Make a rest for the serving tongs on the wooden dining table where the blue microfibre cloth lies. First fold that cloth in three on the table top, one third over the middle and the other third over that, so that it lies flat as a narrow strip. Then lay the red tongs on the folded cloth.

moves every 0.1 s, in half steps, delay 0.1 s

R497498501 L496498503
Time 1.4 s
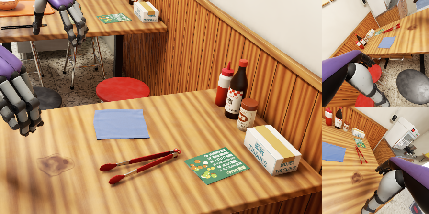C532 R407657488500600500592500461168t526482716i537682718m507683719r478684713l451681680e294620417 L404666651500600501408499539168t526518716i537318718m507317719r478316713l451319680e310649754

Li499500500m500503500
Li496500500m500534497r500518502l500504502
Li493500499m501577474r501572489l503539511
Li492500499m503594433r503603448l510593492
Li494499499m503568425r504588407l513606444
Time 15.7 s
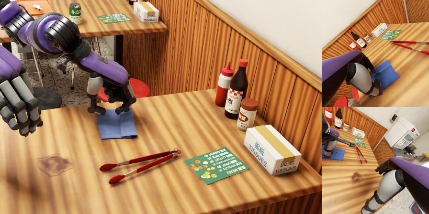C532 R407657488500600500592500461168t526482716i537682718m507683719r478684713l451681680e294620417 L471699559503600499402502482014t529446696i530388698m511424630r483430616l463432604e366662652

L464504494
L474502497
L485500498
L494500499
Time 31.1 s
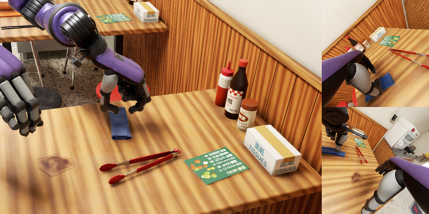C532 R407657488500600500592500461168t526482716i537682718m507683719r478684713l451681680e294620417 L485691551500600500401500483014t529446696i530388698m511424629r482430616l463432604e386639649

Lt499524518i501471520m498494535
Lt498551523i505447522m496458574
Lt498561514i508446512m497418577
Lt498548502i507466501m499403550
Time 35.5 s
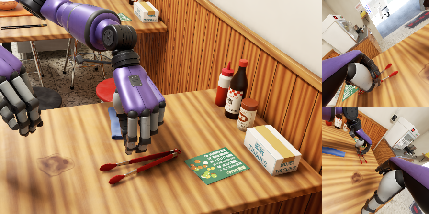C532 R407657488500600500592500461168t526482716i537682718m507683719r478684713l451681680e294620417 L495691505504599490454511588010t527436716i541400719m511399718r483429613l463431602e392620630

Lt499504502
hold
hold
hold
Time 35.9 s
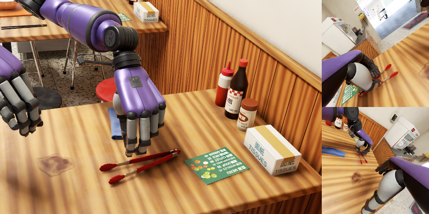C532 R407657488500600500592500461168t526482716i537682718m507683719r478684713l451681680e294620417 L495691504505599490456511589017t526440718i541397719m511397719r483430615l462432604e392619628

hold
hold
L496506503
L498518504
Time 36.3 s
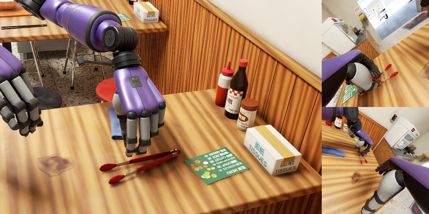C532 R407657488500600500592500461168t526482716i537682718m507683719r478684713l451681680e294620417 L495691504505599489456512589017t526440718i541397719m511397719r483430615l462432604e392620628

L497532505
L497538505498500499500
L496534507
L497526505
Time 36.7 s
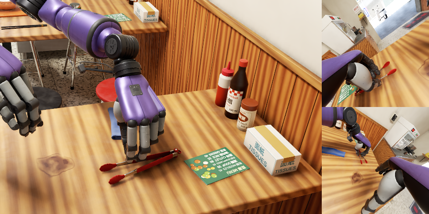C532 R407657488500600500592500461168t526482716i537682718m507683719r478684713l451681680e294620417 L495700504504599489456512589017t526440718i541396719m511397719r483430616l462432604e391621626

L496516503
L494512503
L494502503
Lm500499500
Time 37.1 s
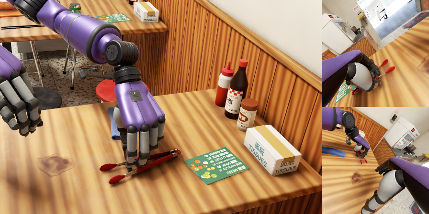C532 R407657488500600500592500461168t526482716i537682718m507683719r478684713l451681680e294620417 L495704504505599489456512589016t526439718i541396719m511397719r483430616l462432604e390623624

Lm500499500
hold
Lt500495500i500503500m500503500
Li500504500m500504500
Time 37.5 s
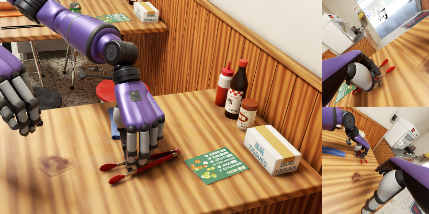C532 R407657488500600500592500461168t526482716i537682718m507683719r478684713l451681680e294620417 L495704504505599489456512589017t526439718i541397719m511397719r483430616l462432604e390623625

Lt500494500i500504500m500505500
Lt500495500i500504500m500505500
Lt500495500i500504500m500505500
Lt500495499i500504500m500505500
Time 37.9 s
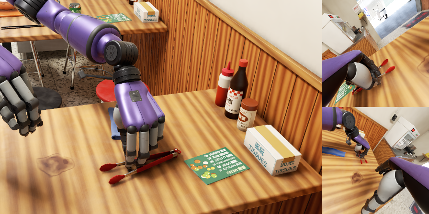C532 R407657488500600500592500461168t526482716i537682718m507683719r478684713l451681680e294620417 L495704504505599489456512589005t526433718i541402719m511403719r483430616l462432604e390623625

Lt500498500i500504500m500499500
Lt500500499i500505500
Lt500498499i500500499m500502499
Lt501488496i499504498m500508497r500500497l501500498
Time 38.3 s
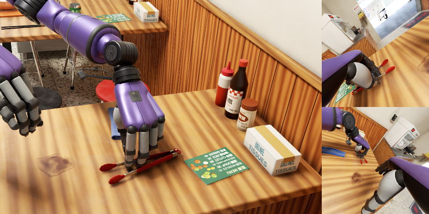C532 R407657488500600500592500461168t526482716i537682718m507683719r478684713l451681680e294620417 L495704504505599489456512589002t526432718i542405720m511403719r483430616l462432604e390623625

Lt502477492i498509496m499512495r500500495l501499495
Lt503470489i497513495m499514493r500500495l502499495
Lr500500495l501499496
Lr500499495l501499496
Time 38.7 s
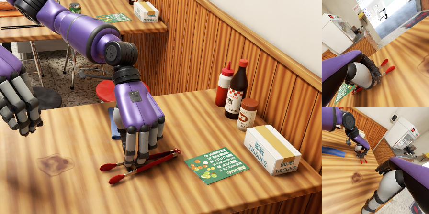C532 R407657488500600500592500461168t526482716i537682718m507683719r478684713l451681680e294620417 L495704504505599489456512589000t526430717i541406719m511405719r483430611l463431599e390623625

Lr500499495l501499496
Lr500499495l501499496
Lr499499495l500499496
hold
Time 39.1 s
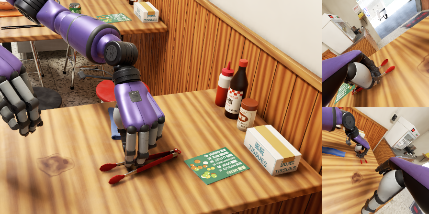C532 R407657488500600500592500461168t526482716i537682718m507683719r478684713l451681680e294620417 L495704504505599489456512589000t526430717i541406719m512405719r483429605l463429594e390623625

Lr499499495l500499496
L495492504
L495474504r500498497l500499497
L494452506
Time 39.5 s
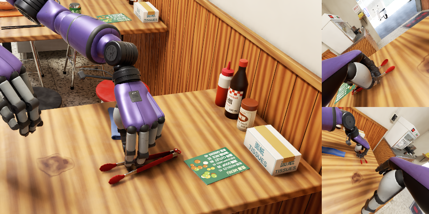C532 R407657488500600500592500461168t526482716i537682718m507683719r478684713l451681680e294620417 L495704504505599489456512589000t526430717i541406719m512405719r483428599l462428590e390623625

L489434524m498514493r500497499l500499499e512480511
L480432544e514490540
L477450558500494500500
L479470559500488504500
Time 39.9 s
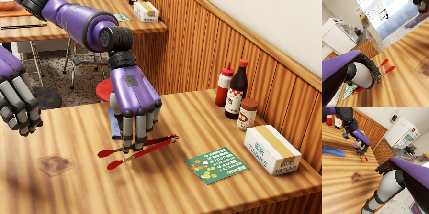C532 R407657488500600500592500461168t526482716i537682718m507683719r478684713l451681680e294620417 L492692510508599489455514588000t526430717i541406719m511405719r483426598l461427589e392625637

L482490545501480507500
L489496528501472507500
L489498519502468505500
L489496519503468504500
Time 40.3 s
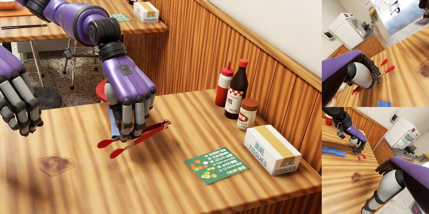C532 R407657488500600500592500461168t526482716i537682718m507683719r478684713l451681680e294620417 L489689518509599488441515580000t526430717i541406719m511405719r483426598l461427589e391632652

L488498518504468502500
L487498520504468502500
L487500520504468502500
L488500521504468500500
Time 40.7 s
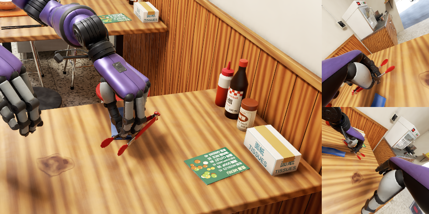C532 R407657488500600500592500461168t526482716i537682718m507683719r478684713l451681680e294620417 L487689523511599490420514559000t526430717i541406719m511405719r483426598l461427589e388637655

L486500522506468501500e496502466
L486500522506468501500
L487498523505468503500
L487500523504466502500
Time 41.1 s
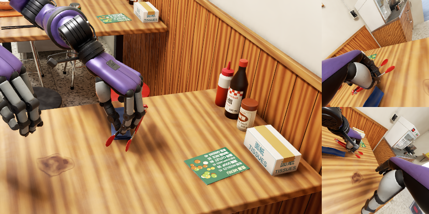C532 R407657488500600500592500461168t526482716i537682718m507683719r478684713l451681680e294620417 L485689528513599493408514536000t526430717i541406719m511405719r483425598l461427589e385641654

L489500519504466500500
L489502517506466501500
L489500517506466501500
L489502519505468503500
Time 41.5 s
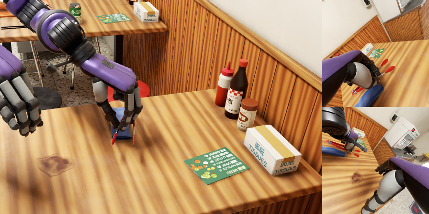C532 R407657488500600500592500461168t526482716i537682718m507683719r478684713l451681680e294620417 L483690533514599496402514511000t526430717i541406719m511405719r483425598l461427589e382645650

L486504526505470503500
L482508536504474500500
L479518543504486500500e496506500
L478526547e496508520
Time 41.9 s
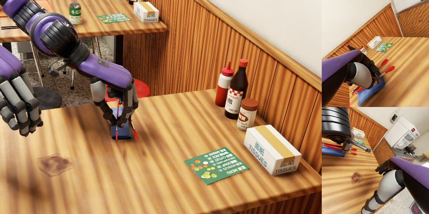C532 R407657488500600500592500461168t526482716i537682718m507683719r478684713l451681680e294620417 L480692539514599499401514490000t526430717i541406719m511405719r483425598l461427589e379647645

L483526543e495508518
L485522531e495506509
L491510516
hold
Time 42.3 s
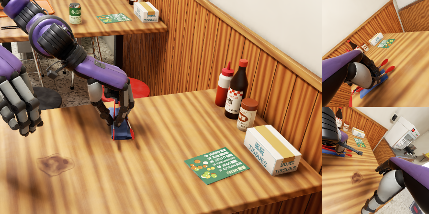C532 R407657488500600500592500461168t526482716i537682718m507683719r478684713l451681680e294620417 L476697547514599499401514490000t526430717i541406719m511405719r483425598l461427589e377651654

hold
hold
L498504504
L498514504
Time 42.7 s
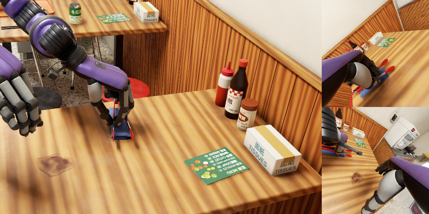C532 R407657488500600500592500461168t526482716i537682718m507683719r478684713l451681680e294620417 L476697548513599500401513490000t526430717i541406719m511405719r483425598l461427589e377651654

L498518504
L497512501
L497506501
L497502501
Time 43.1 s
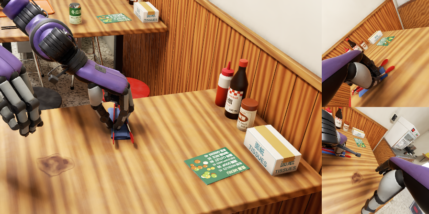C532 R407657488500600500592500461168t526482716i537682718m507683719r478684713l451681680e294620417 L476701548513599501401513490000t526430717i541406719m511405719r483425598l461427589e376652654

hold
hold
L497498501
hold
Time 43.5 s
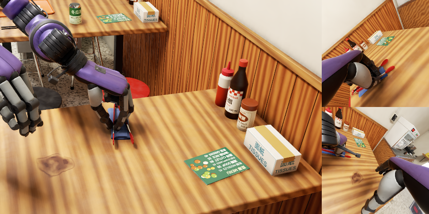C532 R407657488500600500592500461168t526482716i537682718m507683719r478684713l451681680e294620417 L476702548513599501401513490000t526430717i541406719m511405719r483425598l461427589e376652654

L499500502t503473490m499514494r499499499
L499502502t503481493i498507497m499508496r499501503l501501502
L497502501t501498498i499498500m500499499r500502507l501502505
L497502501t500509500i500492500m500492500r500501511l502504512
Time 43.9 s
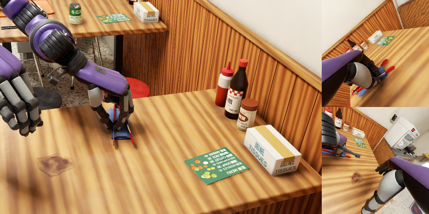C532 R407657488500600500592500461168t526482716i537682718m507683719r478684713l451681680e294620417 L476702548513599501401513490000t526430717i541405719m511405719r482426600l461428590e376652654

Lt500511501i501491501m501491501r500502508l501503508
Lt500511501i501491501m500491501r500501504l500501504
Lt500504501i501494501m500494501r500500503l500500503
L499492502r500500504
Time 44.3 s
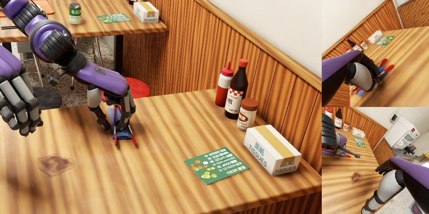C532 R407657488500600500592500461168t526482716i537682718m507683719r478684713l451681680e294620417 L476703548513599501401513490019t526441718i541396719m511396719r483428609l462431599e376653654

L499486502l501500503
L497472501i500500501r500501503l501500503
L496456500t500499500i500502500m500502500r500501502
L492438502i500503500r500501502e521476482
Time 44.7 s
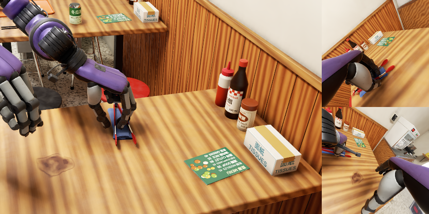C532 R407657488500600500592500461168t526482716i537682718m507683719r478684713l451681680e294620417 L476699548513599500401513490021t526440718i542393720m511394719r483428614l462431603e376652654

L486428508e523474488
L470432518m500501500e514484496
L452444526e505494507
L440456533e501500514
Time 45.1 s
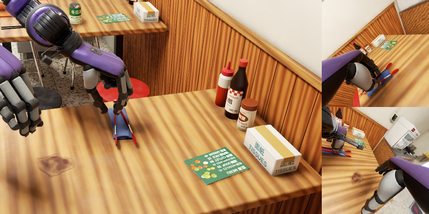C532 R407657488500600500592500461168t526482716i537682718m507683719r478684713l451681680e294620417 L471685551514599500401514490018t526440718i542396720m511396719r483429615l463431604e379649657

L439462537e498502515
L437464536e498502512
L437464536e500500509
L444470531e501498503
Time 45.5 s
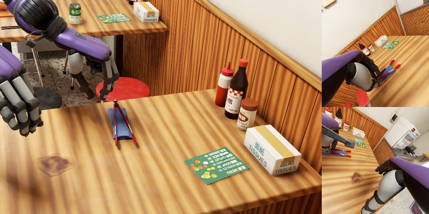C532 R407657488500600500592500461168t526482716i537682718m507683719r478684713l451681680e294620417 L458676558516599499402515490017t526440718i542396720m511396719r483429615l463431604e377651665

L453476527e504496497
L464482519e507494492
L474488513
L486492508504498505500
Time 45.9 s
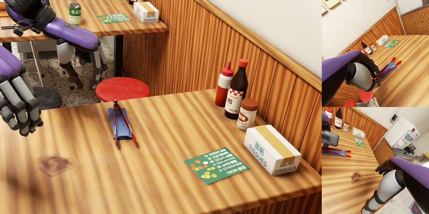C532 R407657488500600500592500461168t526482716i537682718m507683719r478684713l451681680e294620417 L449671564515599499402515490017t526440718i542396720m511396719r483429615l463431604e376653670

hold
hold
hold
hold
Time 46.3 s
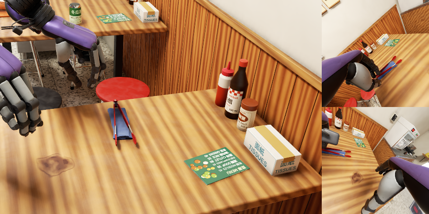C532 R407657488500600500592500461168t526482716i537682718m507683719r478684713l451681680e294620417 L448671564513599500401513489017t526440718i542396720m511396719r483429615l463431604e376652669

hold
L496498498
hold
hold
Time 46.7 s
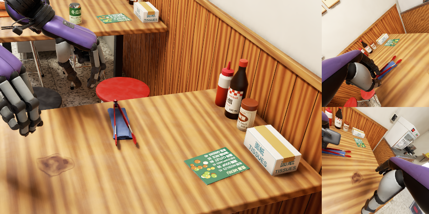C532 R407657488500600500592500461168t526482716i537682718m507683719r478684713l451681680e294620417 L448671564513599501401513489017t526440718i542396720m511396719r483429615l463431604e376652669

L497496501
hold
hold
hold
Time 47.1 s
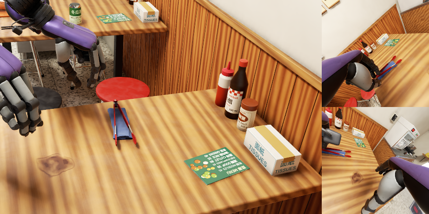C532 R407657488500600500592500461168t526482716i537682718m507683719r478684713l451681680e294620417 L448671564513599501401513489017t526440718i542396720m511396719r483429615l463431604e376652669

hold
hold
hold
hold
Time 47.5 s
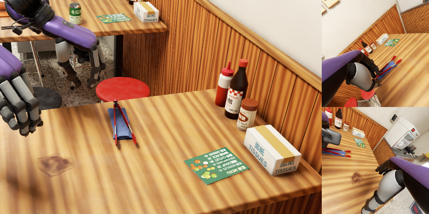C532 R407657488500600500592500461168t526482716i537682718m507683719r478684713l451681680e294620417 L448671564513599501401513489017t526440718i542396720m511396719r483429615l463431604e376652669

hold
hold
hold
hold
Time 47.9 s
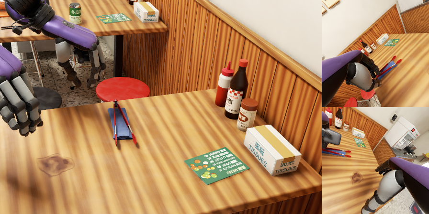C532 R407657488500600500592500461168t526482716i537682718m507683719r478684713l451681680e294620417 L448671564513599501401513489017t526440718i542396720m511396719r483429615l463431604e376652669

hold
hold
hold
hold
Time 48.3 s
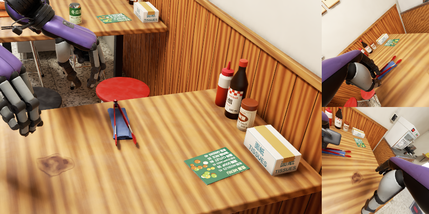C532 R407657488500600500592500461168t526482716i537682718m507683719r478684713l451681680e294620417 L448671564513599501401513489017t526440718i542396720m511396719r483429615l463431604e376652669

done
